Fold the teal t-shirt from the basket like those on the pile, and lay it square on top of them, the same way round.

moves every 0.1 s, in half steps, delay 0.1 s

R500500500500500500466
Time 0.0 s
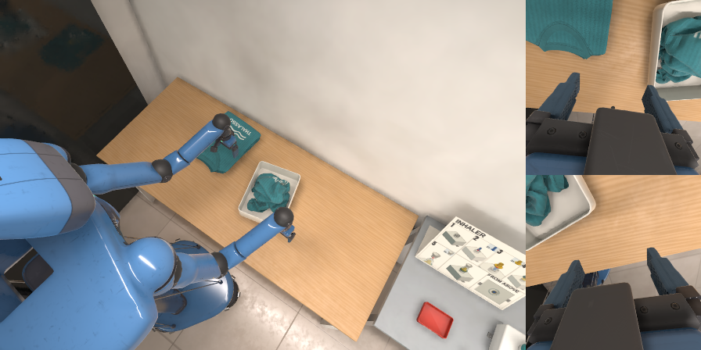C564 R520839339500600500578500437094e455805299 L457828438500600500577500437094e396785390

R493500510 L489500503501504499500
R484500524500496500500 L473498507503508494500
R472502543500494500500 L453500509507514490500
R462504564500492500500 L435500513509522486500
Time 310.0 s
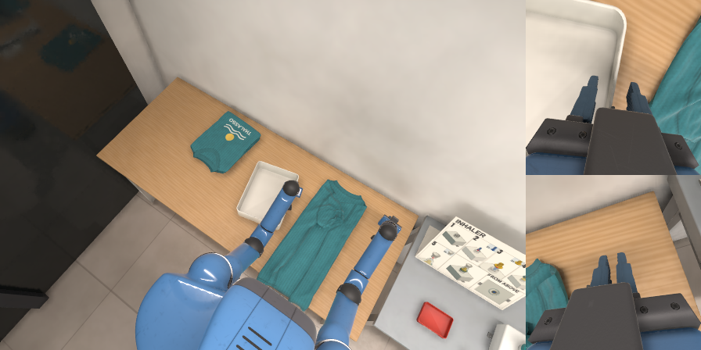C564 R661876364543577548574500433013e587838273 L540877404513594532592500462044e489849324

L506454501
L503474501
hold
L500500500
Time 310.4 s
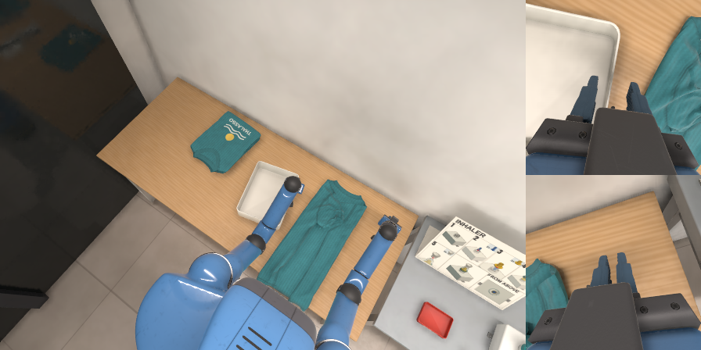C564 R661876364543577548574500433013e587838273 L540868405513594532592500462044e491846327

hold
R498498501500500500532 L503498501500500500505
R490490507500496500500 L515494504503506498500
R480480516500490500500 L531488510507512496500
R469470526498484501500 L551482519510518493500
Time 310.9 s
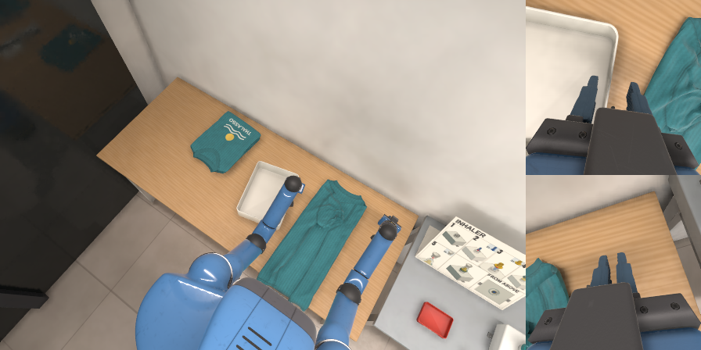C564 R660876365543577548575500434014e587838273 L542867405514594532592500460044e491846327

R459462532498480501500 L567480525513524491505
R452462537498478501500 L575482529515526490497
R454466538498478501500 L578484530517524489500
R455470540498480501500 L583488531517524489500
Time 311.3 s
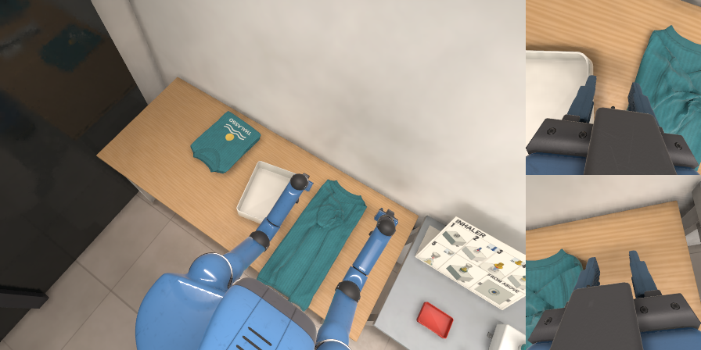C564 R651868371535577553583500445045e586836276 L555863410525589537584499446049e496842330

R455474537500482500500 L589492532514524488507
R457476533500484500500 L589494532513524487500
R458480531500484500500 L583494531514522488500
R465488523500488500500 L568494526510518491500
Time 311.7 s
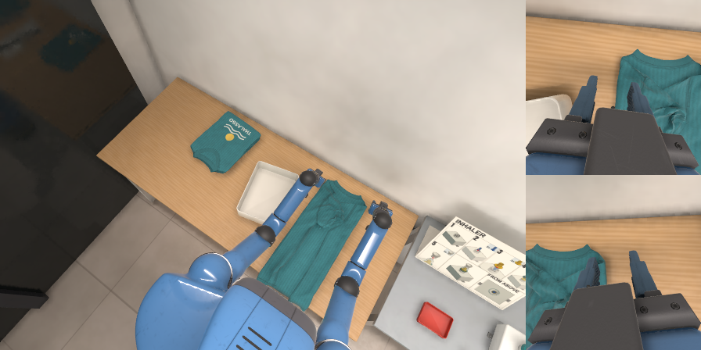C564 R642862380527578557590499457045e584833280 L575862417540583540573499431046e502835334

R475492517501492502500 L549496520507512493500
R488494508501494502500 L524498510504506495500
R497496499500498500500 L507498503
R501498497
